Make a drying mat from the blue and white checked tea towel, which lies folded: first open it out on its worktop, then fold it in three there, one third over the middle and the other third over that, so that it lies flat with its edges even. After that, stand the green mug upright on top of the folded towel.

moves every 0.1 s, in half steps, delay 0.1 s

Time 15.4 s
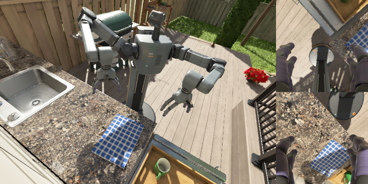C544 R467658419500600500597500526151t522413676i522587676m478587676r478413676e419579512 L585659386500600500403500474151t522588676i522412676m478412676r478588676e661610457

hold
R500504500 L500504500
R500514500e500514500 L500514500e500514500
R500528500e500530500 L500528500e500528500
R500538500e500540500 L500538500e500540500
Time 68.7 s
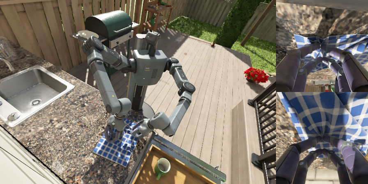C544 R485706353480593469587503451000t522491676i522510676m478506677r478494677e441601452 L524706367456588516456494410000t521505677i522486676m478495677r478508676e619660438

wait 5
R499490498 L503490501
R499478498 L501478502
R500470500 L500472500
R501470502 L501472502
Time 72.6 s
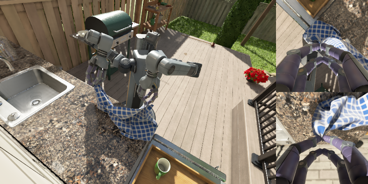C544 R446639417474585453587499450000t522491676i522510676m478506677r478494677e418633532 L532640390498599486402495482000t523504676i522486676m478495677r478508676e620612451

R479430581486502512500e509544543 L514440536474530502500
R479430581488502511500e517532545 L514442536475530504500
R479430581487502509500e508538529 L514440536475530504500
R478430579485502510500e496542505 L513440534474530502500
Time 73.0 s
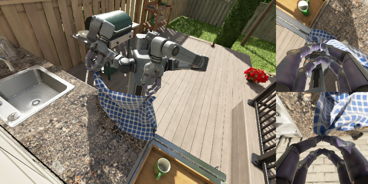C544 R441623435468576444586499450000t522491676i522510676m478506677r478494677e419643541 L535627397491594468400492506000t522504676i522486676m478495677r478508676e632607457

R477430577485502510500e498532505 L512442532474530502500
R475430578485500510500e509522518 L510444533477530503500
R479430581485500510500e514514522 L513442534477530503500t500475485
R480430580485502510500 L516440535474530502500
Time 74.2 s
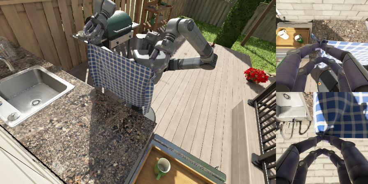C544 R431594466458556429586499449000t522491676i522510676m478506677r478494677e423650548 L539602410468577445414500551000t522504676i522486676m478495677r478508676e649607466

R501500502
hold
hold
hold
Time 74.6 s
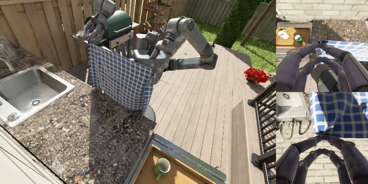C544 R432594467459556428586499449000t522491676i522510676m478506677r478494677e423651548 L539602410468577445414500551000t522504676i522486676m478495677r478508676e649607466

hold
hold
hold
hold
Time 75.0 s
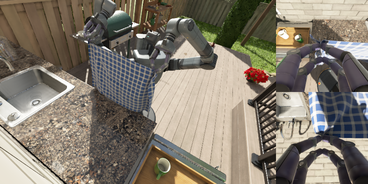C544 R432594467458556428586499449000t522491676i522510676m478506677r478494677e423651548 L539602410468577445414500551000t522504676i522486676m478495677r478508676e649607466

hold
hold
hold
hold
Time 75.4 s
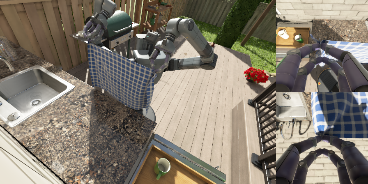C544 R432594467459556428586499449000t522491676i522510676m478506677r478494677e423651548 L539602410468577445414500551000t522504676i522486676m478495677r478508676e649607466

hold
hold
hold
hold
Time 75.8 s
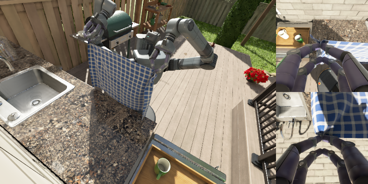C544 R432594467459556428586499449000t522491676i522510676m478506677r478494677e423651548 L539602410468577445414500551000t522504676i522486676m478495677r478508676e649607466

hold
hold
hold
hold
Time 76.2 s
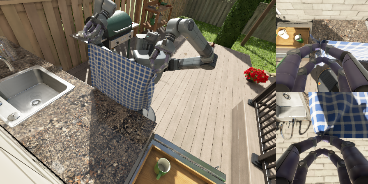C544 R432594467459556428586499449000t522491676i522510676m478506677r478494677e423651548 L539602410468577445414500551000t522504676i522486676m478495677r478508676e649607466

hold
hold
hold
hold
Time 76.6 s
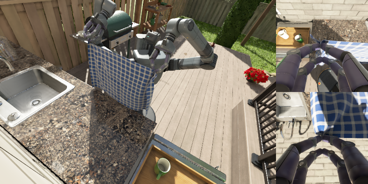C544 R432594467459556428586499449000t522491676i522510676m478506677r478494677e423651548 L539602410468577445414500551000t522504676i522486676m478495677r478508676e649607466

hold
hold
hold
hold
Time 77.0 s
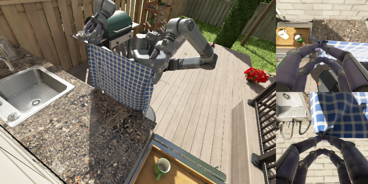C544 R432594467459556428586499449000t522491676i522510676m478506677r478494677e423651548 L539602410468577445414500551000t522504676i522486676m478495677r478508676e649607466

hold
hold
hold
hold
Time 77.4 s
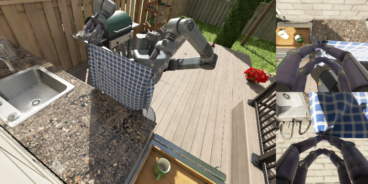C544 R432594467459556428586499449000t522491676i522510676m478506677r478494677e423651548 L539602410468577445414500551000t522504676i522486676m478495677r478508676e649607466

hold
hold
hold
hold
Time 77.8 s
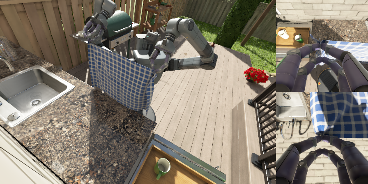C544 R432594467459556428586499449000t522491676i522510676m478506677r478494677e423651548 L539602410468577445414500551000t522504676i522486676m478495677r478508676e649607466

hold
hold
hold
hold
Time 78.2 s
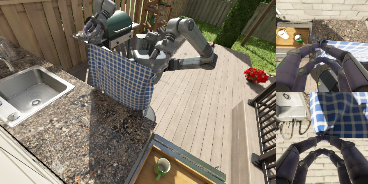C544 R432594467459556428586499449000t522491676i522510676m478506677r478494677e423651548 L539602410468577445414500551000t522504676i522486676m478495677r478508676e649607466

hold
hold
hold
hold
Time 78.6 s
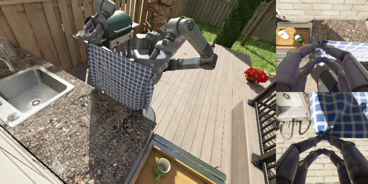C544 R432594467459556428586499449000t522491676i522510676m478506677r478494677e423651548 L539602410468577445414500551000t522504676i522486676m478495677r478508676e649607466

hold
hold
hold
hold
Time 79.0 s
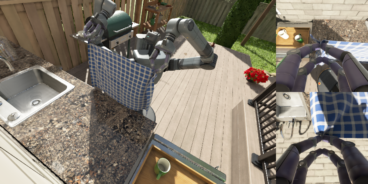C544 R432594467459556428586499449000t522491676i522510676m478506677r478494677e423651548 L539602410468577445414500551000t522504676i522486676m478495677r478508676e649607466

hold
hold
hold
hold
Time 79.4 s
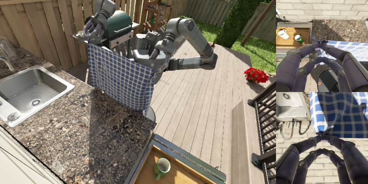C544 R432594467459556428586499449000t522491676i522510676m478506677r478494677e423651548 L539602410468577445414500551000t522504676i522486676m478495677r478508676e649607466

hold
hold
hold
hold
